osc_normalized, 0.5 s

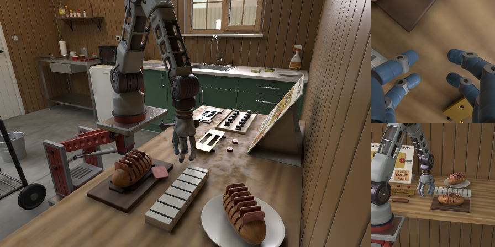R 697 -199 30, 0 0 -100, -71 71 0, 37, tips 19 -26 146, 18 27 146, -18 27 146, -18 -27 146. Camera 1030 -850 446, -42 83 -37, 89 45 1

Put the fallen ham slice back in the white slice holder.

[0.006, -0.017, 0.028, -0.024, 0.035, -0.078, 0.15, 0.000, -0.061, 0.000, 0.000, 0.057, -0.001, 0.000, 0.061, 0.002, 0.000, -0.056, 0.000]
